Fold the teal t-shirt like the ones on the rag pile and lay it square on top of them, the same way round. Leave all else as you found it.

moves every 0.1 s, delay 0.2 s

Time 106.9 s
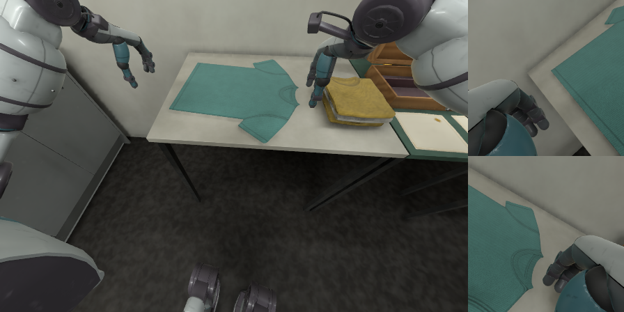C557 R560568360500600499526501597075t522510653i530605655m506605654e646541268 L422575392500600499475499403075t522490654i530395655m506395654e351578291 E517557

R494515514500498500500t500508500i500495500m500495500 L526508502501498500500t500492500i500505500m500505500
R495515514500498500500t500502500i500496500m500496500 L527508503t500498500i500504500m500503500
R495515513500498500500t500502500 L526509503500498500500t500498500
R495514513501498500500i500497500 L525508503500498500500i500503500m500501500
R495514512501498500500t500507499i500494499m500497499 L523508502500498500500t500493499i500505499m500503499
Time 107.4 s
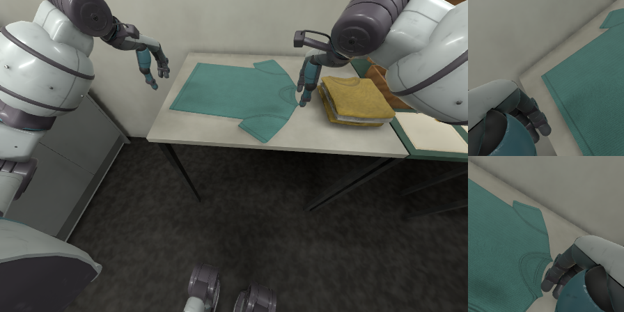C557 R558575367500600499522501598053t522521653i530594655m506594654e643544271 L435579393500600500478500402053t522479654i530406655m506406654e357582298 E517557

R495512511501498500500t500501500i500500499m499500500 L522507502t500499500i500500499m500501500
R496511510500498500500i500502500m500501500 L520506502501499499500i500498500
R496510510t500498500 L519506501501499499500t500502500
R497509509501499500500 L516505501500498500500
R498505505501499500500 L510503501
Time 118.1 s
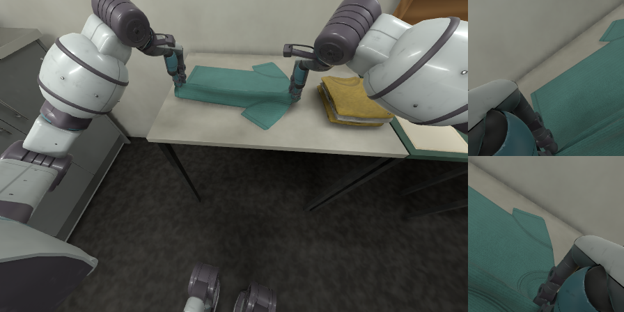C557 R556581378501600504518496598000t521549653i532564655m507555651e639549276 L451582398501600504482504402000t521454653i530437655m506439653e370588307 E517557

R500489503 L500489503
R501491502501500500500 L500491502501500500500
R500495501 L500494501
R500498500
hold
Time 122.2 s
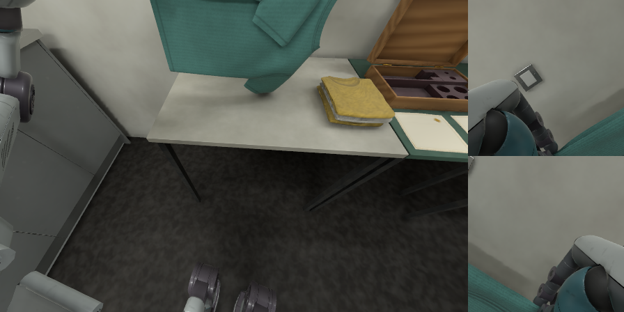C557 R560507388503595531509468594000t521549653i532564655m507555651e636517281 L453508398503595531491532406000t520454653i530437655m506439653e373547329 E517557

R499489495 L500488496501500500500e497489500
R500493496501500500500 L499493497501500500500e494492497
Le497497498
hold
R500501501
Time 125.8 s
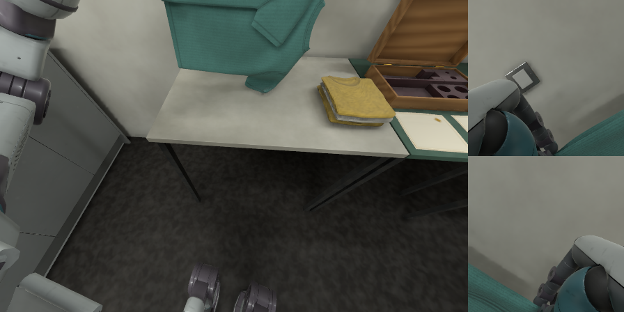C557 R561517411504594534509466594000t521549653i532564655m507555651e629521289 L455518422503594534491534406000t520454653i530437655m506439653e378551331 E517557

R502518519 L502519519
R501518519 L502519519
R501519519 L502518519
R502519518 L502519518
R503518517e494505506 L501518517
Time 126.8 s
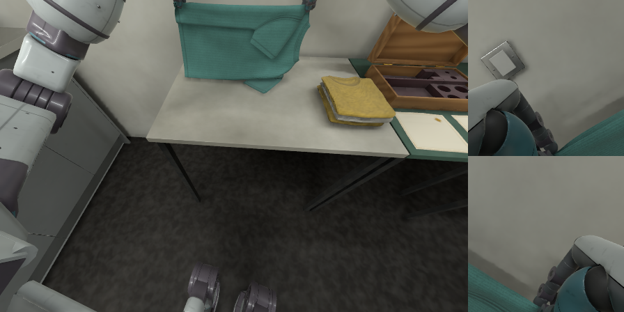C557 R563536430504594534509466594000t521549653i532564655m507555651e621530295 L457536440503594534491534406000t520454653i530437655m506439653e382558332 E517557

R501515514 L501515514
R501514513 L501514513
R502513512 L500513512
R501512510 L501511510
R501507506 L501507506
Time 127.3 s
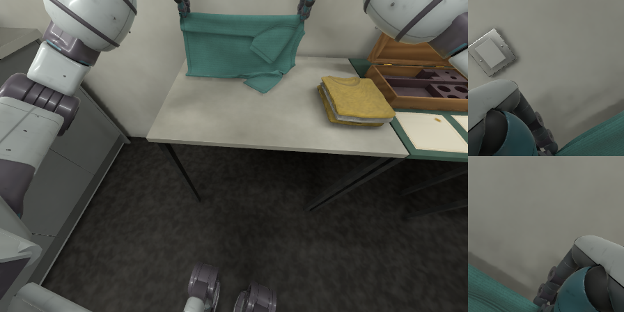C557 R564544437504594534509466594000t521549653i532564655m507555651e618534298 L457545448503594534491534406000t520454653i530437655m506439653e384561333 E517557

hold
hold
hold
R500500500
hold
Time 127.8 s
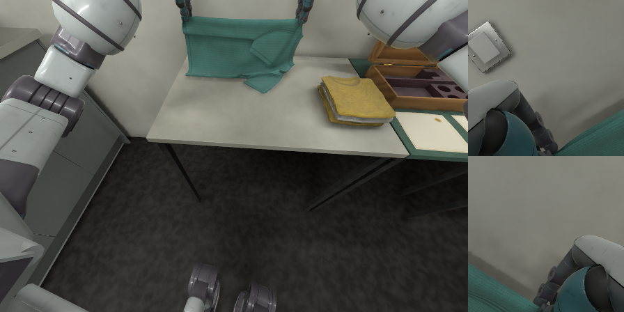C557 R564547440504594534509466594000t521549653i532564655m507555651e616535299 L458548450503594534491534406000t520454653i530437655m506439653e386562333 E517557

hold
hold
hold
hold
hold
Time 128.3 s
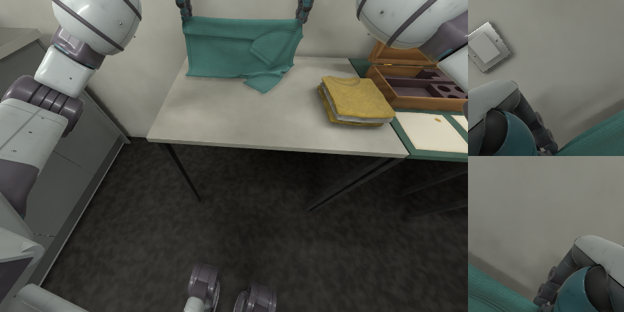C557 R564547440504594534509466594000t521549653i532564655m507555651e616535299 L458548450503594534491534407000t520454653i530437655m506439653e385562333 E517557

hold
hold
hold
hold
hold
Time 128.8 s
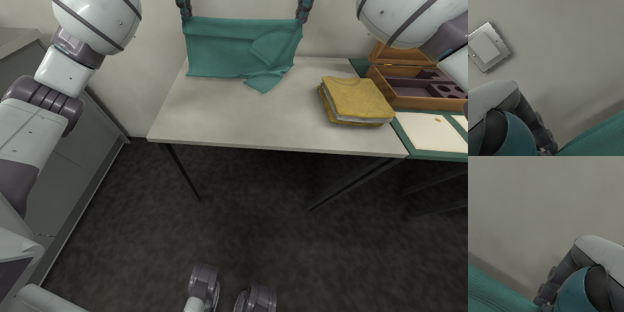C557 R564547440504594534509466593000t521549653i532564655m507555651e616535299 L458548450503594534491534407000t520454653i530437655m506439653e385562333 E517557

R500500503 L500500503
R501500507500500501500 L500500507
R501500511 L501500511
R501500512 L500501512
R501500513e491494507 L501500512
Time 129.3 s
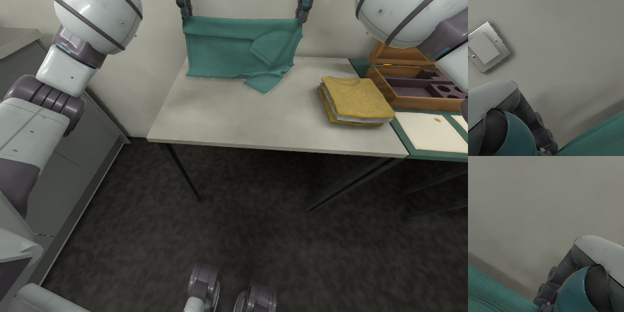C557 R565547442503594534509466594000t521549653i532564655m507555651e615535300 L458548452503594534491534407000t520454653i530437655m506439653e386562334 E517557

R501499512 L501500512
R502499512 L501500512
R501501512 L501501512
R501501511 L501500511
R501500509 L500500509
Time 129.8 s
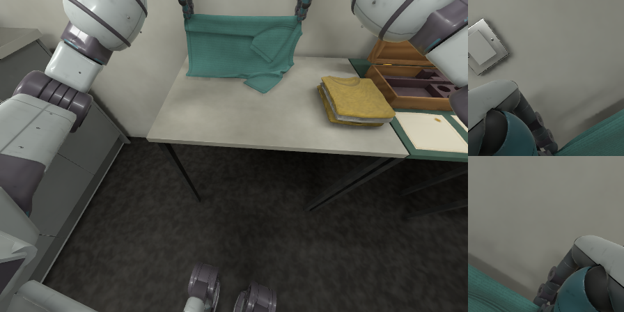C557 R565547448503594534509466594000t521549653i532564655m507555651e611533303 L458548458503594534491534406000t520454653i530437655m506439653e390561336 E517557

R501499505 L500499505
hold
hold
R500500500
hold
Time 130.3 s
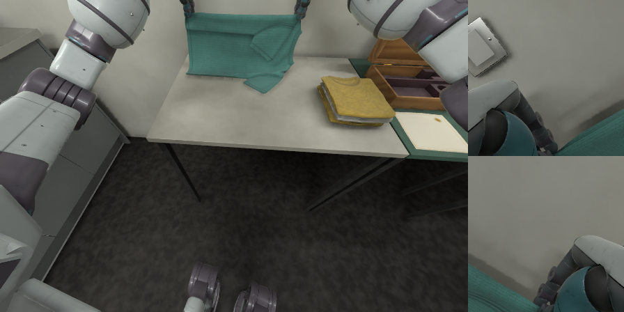C557 R565547451503594534509466594000t521549653i532564655m507555651e607533305 L459548462503594534491534406000t520454653i530437655m506439653e393561338 E517557

hold
hold
L500500500
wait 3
R501498502 L500498502
R501496504 L500496504
R500495506 L501495506
R500495507 L501495507
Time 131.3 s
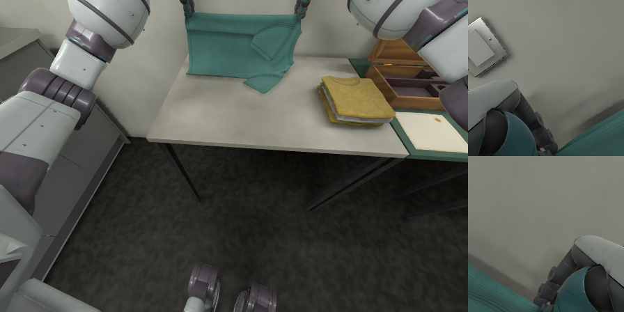C557 R566547452503594534509466594000t521549653i532564655m507555651e607533305 L459548462503594534491534407000t520454653i530437655m506439653e393561338 E517557

R501494508 L500494508
R501493508 L500493507
R501494506 L501494506
R501495505 L501496505
L501497503
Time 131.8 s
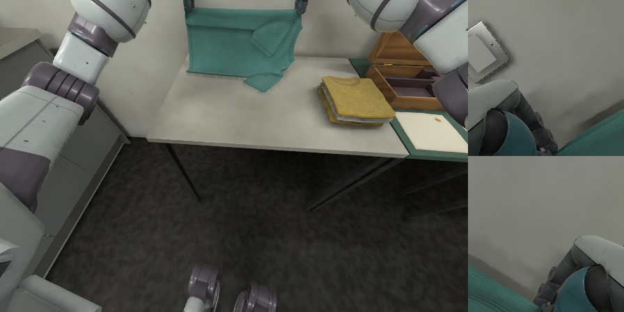C557 R566544455503594534509466594000t521549653i532564655m507555651e603531308 L459545466503594534491534406000t520454653i530437655m506439653e396558340 E517557

hold
hold
hold
hold
hold
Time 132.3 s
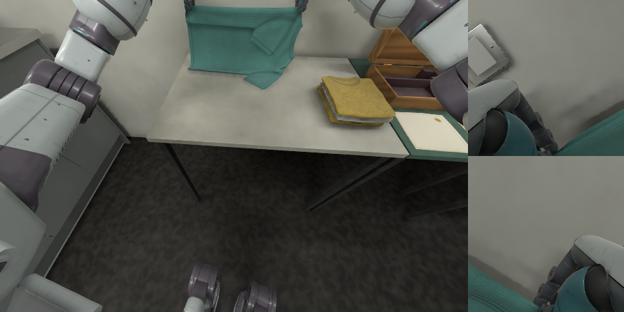C557 R566543456503594534509466594000t521549653i532564655m507555651e602530308 L459544467503594534491534407000t520454653i530437655m506439653e397557341 E517557

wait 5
R500503499 L499503499
R500506497 L499506497
R500508495 L499508495e493502496
R500508494 L499508494
R499508492 L499509493499500500500
R499509491 L499510491
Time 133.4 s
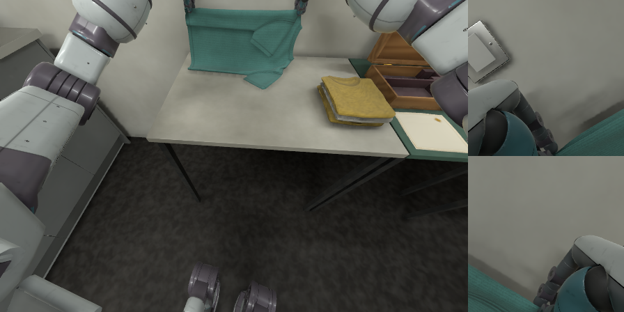C557 R566545456503594534509466594000t521549653i532564655m507555651e603531308 L459545466503594534491534407000t520454653i530437655m506439653e396558340 E517557

R499509490501500499500 L499509490500500500500
R499509488e514505491 L499508488501500500500
R498508484501500500500 L498508485501500500500
R498507481501500500500 L498507482501500500500
R499508480501500500500 L498508480502500500500
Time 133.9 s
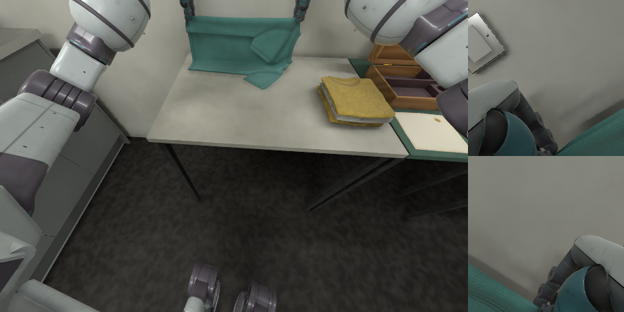C557 R565550451504594535509465593000t521549653i532564655m507555651e609535304 L458551461503594534491534407000t520454653i530437655m506439653e392562337 E517557

R498508480502500500500 L499508480
R499510481 L498509481501500500500
R498511482501500500500 L498510482501500500500
R499511483501499500500 L499511483
R498511483e513507489 L499511483501500500500e485504488
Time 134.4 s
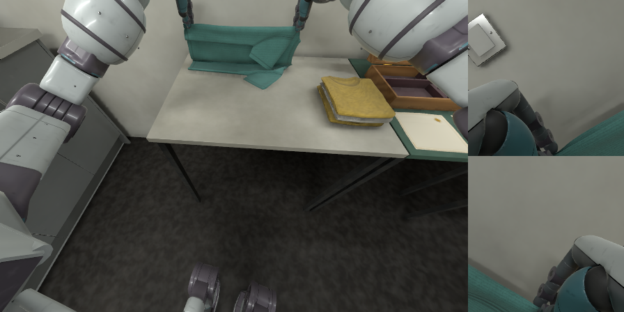C557 R564554441504592538509461592000t521549653i532564655m507555651e617540298 L457554452503593537491537408000t520454653i530437655m506439653e384566331 E517557

R499511484501500500500e513507488 L498510484
R498511484e511508489 L498512484501500500500
R499512485501500500500e510509490 L498512486501500499500
R498512486e510509489 L499513486501500500500
R499512486501500500500e509509490 L499512487501500500500
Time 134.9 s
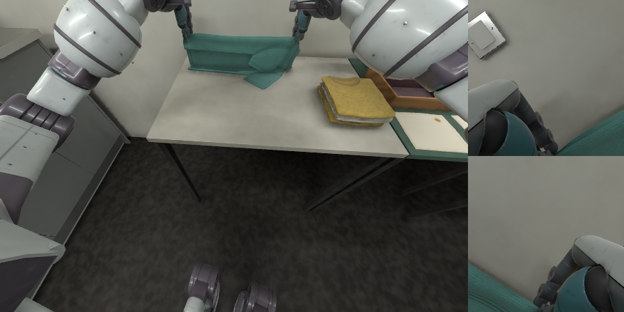C557 R564559433505591540509459591000t521549653i532564655m507555651e623545293 L457560443503592539491540409000t520454653i530437655m506439653e377569325 E517557

R499512487501500500500e508509491 L499512487501500500500
R499512488501500500500e507508492 L499512488501500500500
R499512489501500500500 L499512489501500500500
R499511490 L499511490501500500500
R499511491 L499511491
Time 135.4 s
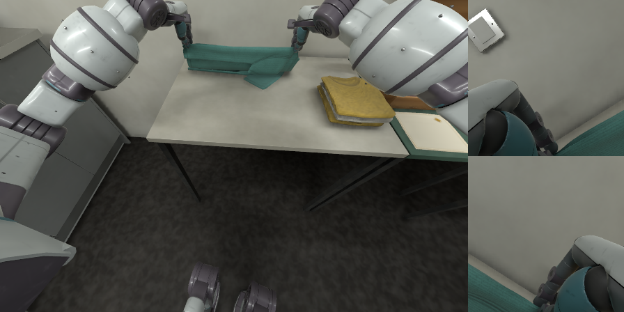C557 R563564427505590542509457590000t521549653i532564655m507555651e628549288 L456565437504591541492542409000t520454653i530437655m506439653e371572319 E517557

R500510492501500500500 L499510492501500500500
R500509493 L499509494
R500506496 L500506496
hold
hold
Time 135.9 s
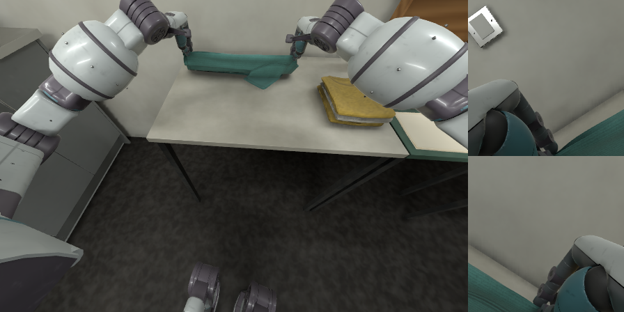C557 R563570422505590544509456589000t521549653i532564655m507555651e630553284 L456571432504590543492543410000t520454653i530436655m506439653e368574315 E517557

hold
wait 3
R500504499501500500500 L500503500501500500500
R500507499502500500500 L500506499502501500500
R500510498502500500500 L500509498503501500500
R499509498502500500500 L499510498503500499500
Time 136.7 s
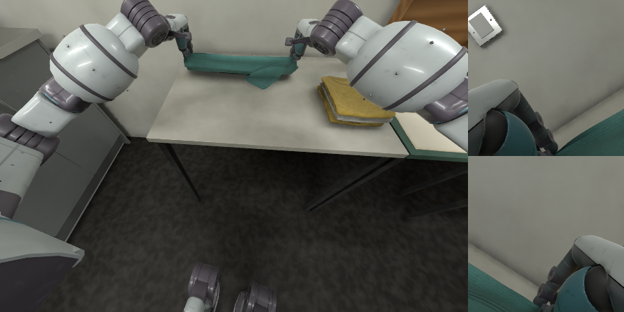C557 R563572421505589545509455589000t521549653i532564655m507555651e630554284 L456572432504590544492544411000t520454653i530436655m506439653e368574314 E517557

R499510497503500500500 L499511497503500499500
R499511497503499500500 L500511496503500500500
R500511496503500500500e504507493 L501511496503500500500
R500511495503500500500 L501512495503500500500
R500512493503500500500 L499512494503500500500
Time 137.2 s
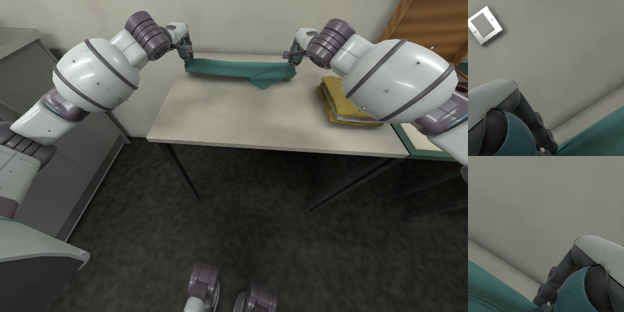C557 R562577420505587549508451587000t521549653i532564655m507555651e631559281 L456577430505587549491549413000t520454653i530436655m506439653e365577310 E517557

R499512492503500500500 L499512493503500500500
R499511490503500500500 L499511490503500499500
R499511488 L499511488e490501488
R499510486502500499500 L498510486502500500500e490499488
R499509485502500499500 L498509485502500500500e490500488
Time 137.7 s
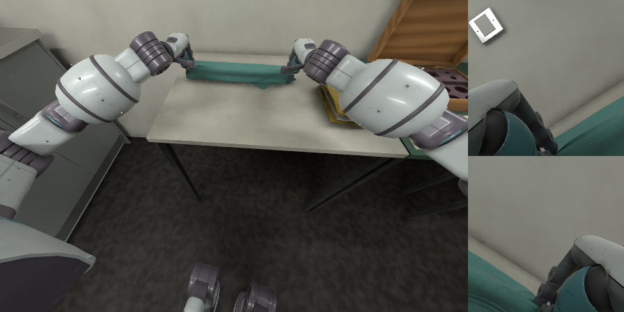C557 R562582416505585553508447584000t521549653i532564655m507555651e633564277 L455583427506585553492553416000t520454653i530436655m506439653e363580306 E517557

R499510485502500500500 L499510485502500500500e492502488
R499509487 L499509487502500500500e493501490
R499508488501500500500 L499508489
R499508489 L499508489501500500500
R499507490501500500500 L500507490
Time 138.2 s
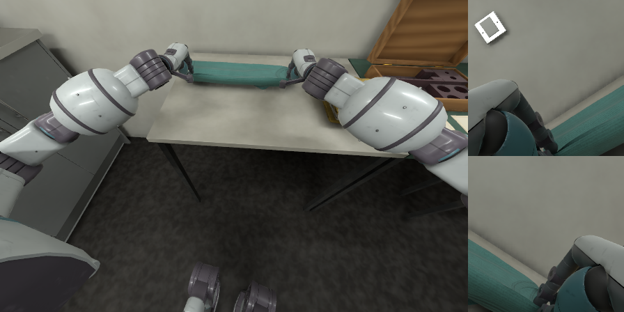C557 R561587410505583555508444583000t521549653i532564655m507555651e635568272 L454588420505583556492556418000t520454653i530436655m506439653e358580300 E517557

R499507491 L499507491
R499506491 L499506492
R499505493e503501495 L499505492
R499505493e503500496 L500505493501500500500
R499504494501500500500 L499504494
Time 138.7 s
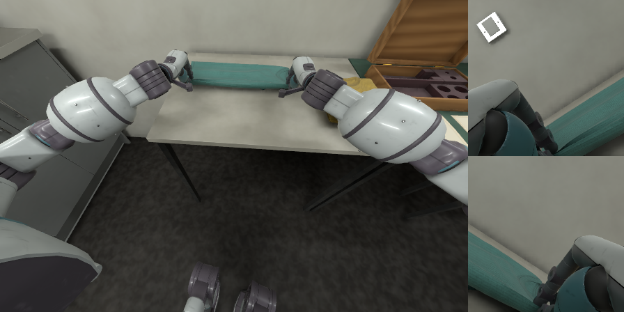C557 R561590405505582556508443582000t521549653i532564655m507555651e637572268 L454591415506582556492557418000t520454653i530436655m506439653e355580296 E517557

R500503496
hold
hold
hold
R500499499500500499500t504531487i497478490 L501499499t505468487
R500498499t502519492i497488494m499503500 L501498498t503479492i499513494m500501498
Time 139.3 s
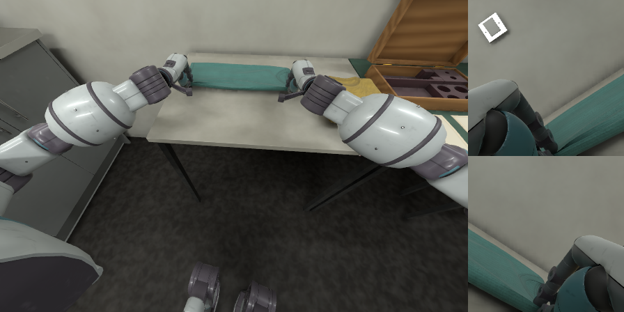C557 R561592403505582557508443581000t521549653i532564655m507555651e638572266 L454592413506582557492557419000t520454653i530436655m506439653e354580294 E517557

R500497498t501498498i499507499m499519503 L501498498t502500498i500493499m500487500
R500497499t501482500i501518500m499527503 L500498499t501515501i499481501m500476502
R500497499t501476501i500519500m499523503 L500498499t501519501i499478499m501479501
R500498499i500517500m499517501 L500497499t500519501i499481499m500485501
R500498498t500492500i500507499 L500498499t500508500i500492499m500495500
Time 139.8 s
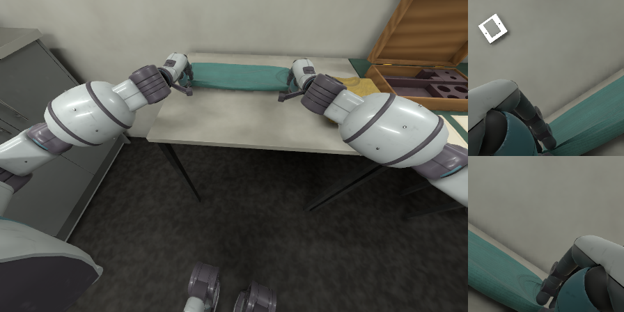C557 R561591402506582557508442581003t521547652i530571655m506570653e638572266 L454592413506582557492557419006t521455652i530430655m506428654e354580294 E517557

L500498499t500501500i500499500
R500499499t500502500i500499500 L500499498
R500499499
R500498498 L499499498
R499498497 L499499498
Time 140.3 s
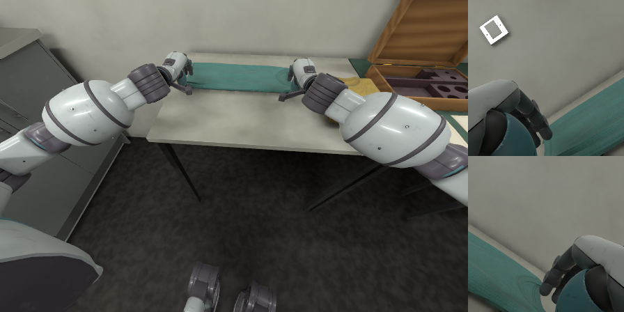C557 R561590402506582557508443581037t521529653i530587654m506586654e638572266 L454591412506582557492558419037t521471653i530413655m506414655e354580294 E517557

R499497496 L500497496
R499496495499500500500 L500496494
R500493493498500500500 L500492493498500500500
R500490491496500500500 L499489492496500501500
R499486490494500500500e505482503 L499486490494500501500
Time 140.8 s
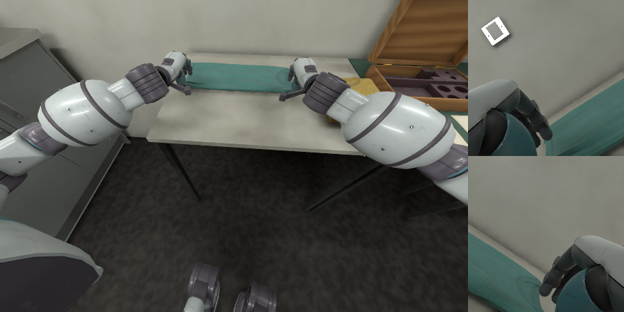C557 R560588400506582557508443582036t522530653i530586655m506587654e639571266 L454589410506582557492557418037t522470654i530414655m506414655e353579293 E517557

R499483490492500501500 L499484489493500501500
R500481490491500501500 L499481490491500500500
R500480491490500501500 L499480492490500501500
R499479493490500501500 L499479494490500501500
R499480495490500501500 L500480495490500501500e503487514
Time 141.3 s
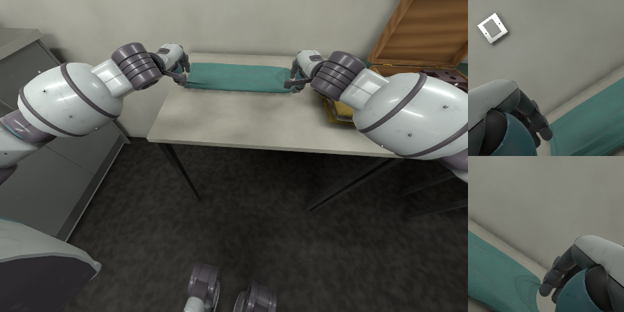C557 R560581394505588547508453588036t522530653i530586655m506587654e641564267 L453582405505588547492547412036t522470654i530414655m506414655e352573296 E517557

R500483497492500500500 L500483497492500501500
R500486499494500500500e500483507 L500486498494500501500
R500492499 L500492499496500500500
R500497500498500500500
hold
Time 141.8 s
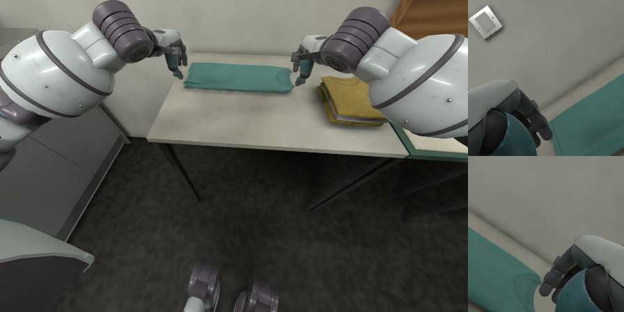C557 R560572392504594535509465593036t522530653i530586655m506587654e641555271 L453573402503594535491535407036t522470654i530414655m506414655e353568302 E517557

hold
R500500500
B505500500
B517500500
B532500500
L501504504 B542500500
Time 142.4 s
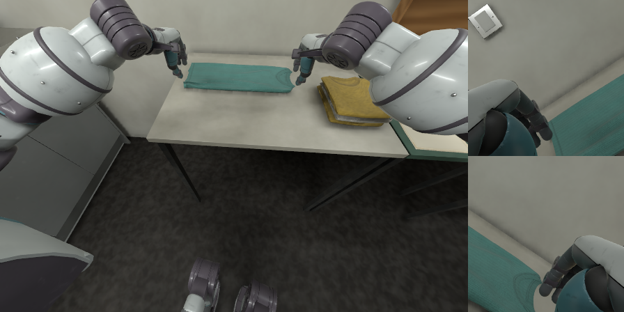C557 R560572392504594534509466594036t522530653i530586655m506587654e641553272 L453573402504594534491534406036t522470654i530414655m506414655e354568303 E517557

B540500501
B526500501
hold
hold
hold
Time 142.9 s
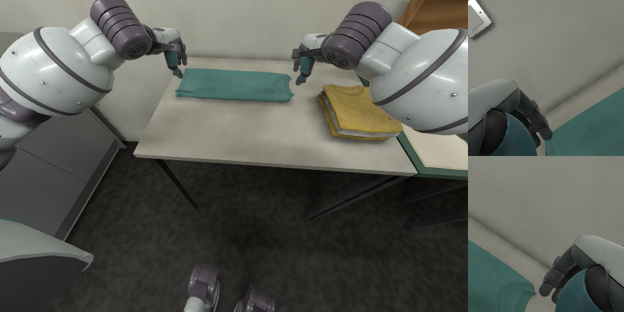C557 R560573391503594533509467594036t522530653i530586655m506587654e640553270 L453574402503594533491533406036t522470654i530414655m506414655e353567300 E517557

hold
hold
hold
hold
hold
